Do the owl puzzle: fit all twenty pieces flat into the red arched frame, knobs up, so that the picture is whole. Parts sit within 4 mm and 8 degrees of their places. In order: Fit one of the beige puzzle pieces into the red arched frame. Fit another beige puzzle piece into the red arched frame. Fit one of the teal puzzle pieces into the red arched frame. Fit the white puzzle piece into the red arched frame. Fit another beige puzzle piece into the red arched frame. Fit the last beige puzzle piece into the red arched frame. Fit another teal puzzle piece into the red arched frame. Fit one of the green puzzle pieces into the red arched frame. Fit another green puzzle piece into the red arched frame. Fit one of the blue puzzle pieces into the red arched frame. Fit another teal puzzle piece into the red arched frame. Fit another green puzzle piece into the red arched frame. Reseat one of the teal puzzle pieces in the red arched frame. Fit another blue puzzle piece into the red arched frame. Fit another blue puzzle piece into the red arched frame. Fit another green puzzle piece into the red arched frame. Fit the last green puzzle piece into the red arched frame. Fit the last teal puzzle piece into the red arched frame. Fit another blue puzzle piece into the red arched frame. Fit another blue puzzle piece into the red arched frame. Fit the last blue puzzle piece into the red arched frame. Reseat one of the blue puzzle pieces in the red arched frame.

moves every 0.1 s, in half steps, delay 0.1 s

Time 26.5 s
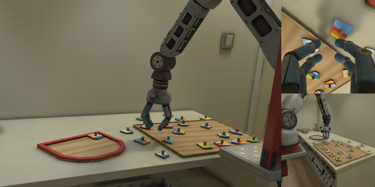C512 R533604602499600500403499523028t518478647i518522647m482522647r482478647e577462572

R640504515501458498500
R640504518499458497500
R640500518499458497500
R638498519501458498500
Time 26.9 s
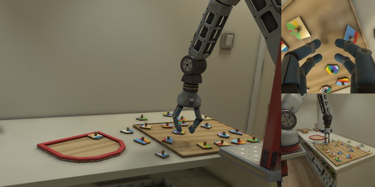C512 R562605606500600500400500493028t518478647i518522647m482522647r482478647e592456577

R623500517501462498500
R603506514501468498500
R574506513501476498500
R549504511499484497500
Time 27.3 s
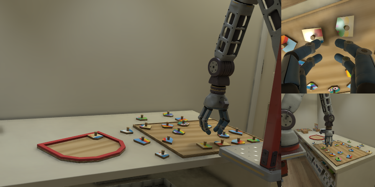C512 R586605609499600500405500468028t518478647i518522647m482522647r482478647e603454581

R524502507498492499500
hold
hold
R500500500501500498500
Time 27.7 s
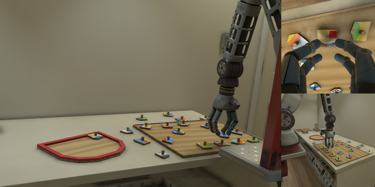C512 R591605610500600500407500463028t518478647i518522647m482522647r482478647e605454582

R500500500
hold
R500502500t500502500i500498500m500498500r500502500
R499516502t500505500i500494500m500495500r500505500
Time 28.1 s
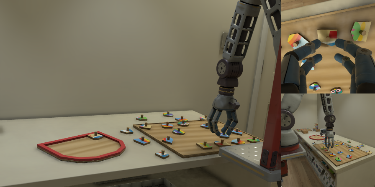C512 R591605610500600500407500463028t518478647i518522647m482522647r482478647e605454582

R497532501t500505500
R497534501t500505500i500494500m500495500r500505500
R500528500t500505500i500494500m500495500r500505500
R501518503t500505500i500494500m500495500r500505500
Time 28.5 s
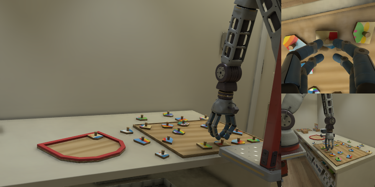C512 R590610610500600500407500463017t518483647i518517647m482517647r482483647e602457586

R501510503t500505500i500494500m500495500r500505500
R500504500t500505500i500494500m500495500r500505500
Rt500500499i500499500m500495500r500505500
Rt500500499i500500499m500495500r500505500
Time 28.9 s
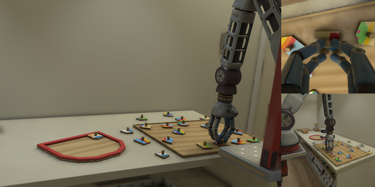C512 R590613610500600500407500463008t518488647i518512648m482511647r482489647e601459589

Rm500495500r500505500
Rt500502499i500495498m500498499r500502499
Rt500506498i500489496m500494496r500506496
Ri500490497m500495497r500505497
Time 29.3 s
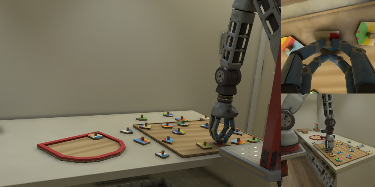C512 R590613610500600500407500463008t518487646i518512647m482507647r482493647e601459589

R500496500
R502482501
R497466501t500506498m500495498r500505498
R478458494502510501500i500491497
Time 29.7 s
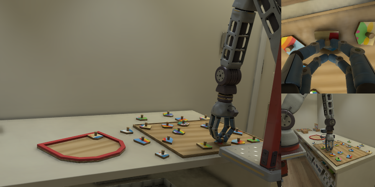C512 R591611610500600500407500463007t518488646i518511647m482506646r482494646e603457586

R454462484500522500500m500494498r500506498
R428476472500536500500i500490496
R406492466500548500500t500507497m500494497r500506497
R386500456499556502500i500489496m500493497r500507497
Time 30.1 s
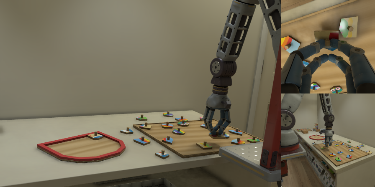C512 R579604606500600501402501482006t518488647i518510647m482506646r482494646e597454577

R374502454499562502500t500508497i500488495m500492496r500508496
R370500453499566502500t500509496i500486494m500490495r500510495
R367500454499566502500t500510496i500485494m500489495r500511495
R367496454499566502500t500511495i500484493m500488494r500512494
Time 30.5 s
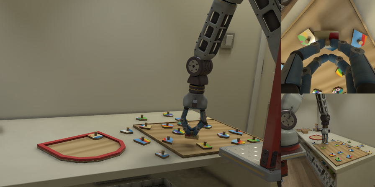C512 R554604597501600501403500526006t518488646i518510647m482506645r482494645e583457570

R368492452499566502500
R372494453499566502500
R374498454499564502500
R372500457499564502500
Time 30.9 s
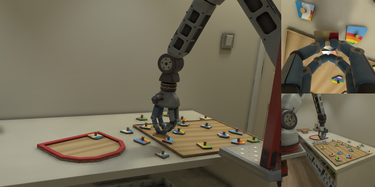C512 R526603587501600500426500567005t518488646i518510647m482506645r482494645e570462562

R369502458499566502500
R369504455499566502500
R371502452500566500500
R372498453500564500500
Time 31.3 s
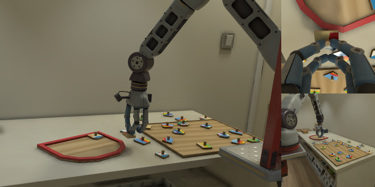C512 R499604578501600500464500593005t518488646i518510647m482506645r482494645e556472557

R371496454501564503500
R372498453501566503500
R372500450499566502500
R374506454499564502500
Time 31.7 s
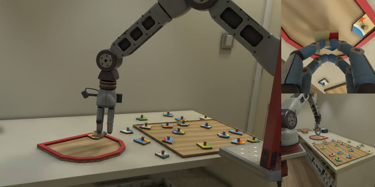C512 R472603568501600500511500599005t518489646i518510647m482506645r482494645e544486551

R378510458502564501500
R389514460502558501500
R400514464501550503500
R426512472499536502500
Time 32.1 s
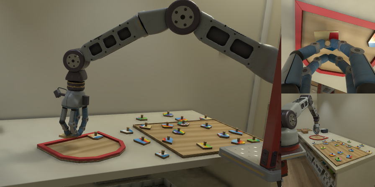C512 R448605559501600500552499586005t518489646i518510647m482506645r482494645e532508546

R453510481499524502500
R478504490501512503500
R492500498
hold
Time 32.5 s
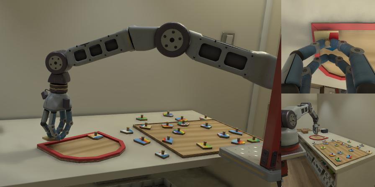C512 R439607555500600500564500577005t518489646i518510647m482506645r482494645e529517545

hold
R507502500500502500500
R515504502500504500500
R513512501500504500500
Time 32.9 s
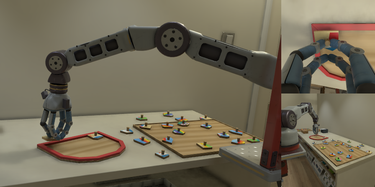C512 R440607556500600500565500576005t518489646i518510647m482506645r482494645e529515545

R507520500
R503524499
R500520500
R500516500
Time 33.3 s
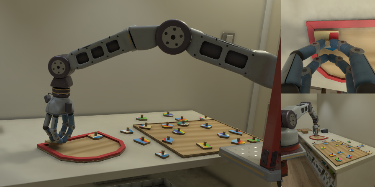C512 R441611556500600500566500575005t518489646i518510647m482506645r482494645e529516545

R500512500
R499510497
R498508496
R498504496
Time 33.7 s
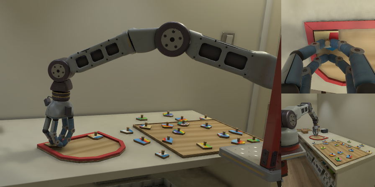C512 R441614555500600500566500575005t518489646i518510647m482506645r482494645e529517545

hold
hold
R500502500t500505498i500492497m500494497r500506497
Rt500499500i500499500m500499500r500501500
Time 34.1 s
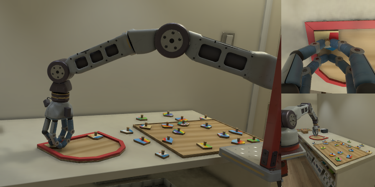C512 R441614555500600500566500575006t518488646i518510647m482506645r482494645e529518545

Ri500501500m500501500r500499500
hold
Rt500500499i500501500m500501500r500499500
R500500500t500499500i500502500
R500486500t500495500i500506500m500505500r500495500
R502468504t500491500i500512499m500511500r500489500
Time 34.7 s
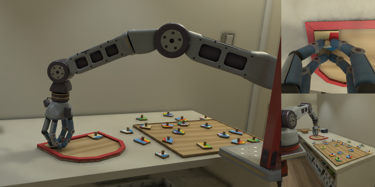C512 R441614555500600500566500575010t518486646i518512647m482508646r482492646e529517545

R513454517t500491500m500513500r500487500
R531454534t500495500i500506500m500510501r500490501
R553468557t500499500m500506501r500494501
R572488575
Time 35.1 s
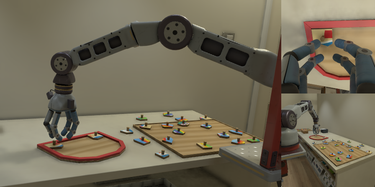C512 R445605560500600500566500575029t518477646i518522646m482520646r482480646e533505548

R582502593t500501500
R587504600
R591502602
R592498601500498500500
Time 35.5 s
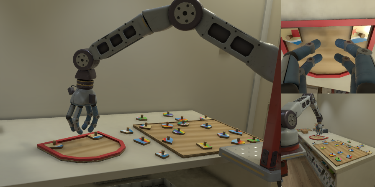C512 R463605579500600500566500575028t518478646i518522647m482521647r482478647e542492559

R592494601
R592496603
R592498603
R589504601
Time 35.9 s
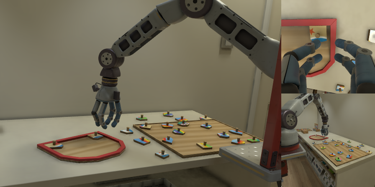C512 R482604600499600500565501576028t518478646i518522647m482521647r482478647e552484571

R577510590
R566518576
R548518556
R533512538501498498500
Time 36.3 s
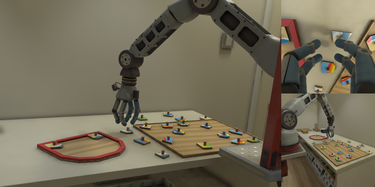C512 R498607618499600500565501576028t518478646i518522647m482521647r482478647e559483580

R516506516
R506502506
hold
hold
